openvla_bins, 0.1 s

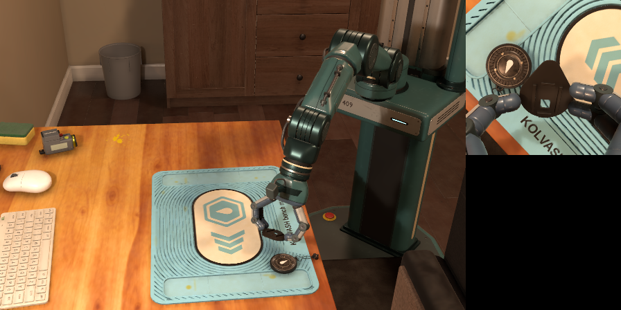R 83 159 1202, -27 94 20, -84 -33 43, 41, tips 0 -27 109, 10 29 109, -10 28 109. Camera 798, 1 -86 -52

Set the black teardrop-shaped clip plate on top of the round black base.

128 128 128 128 128 128 64 128 128 128 128 128 128 128 128 128
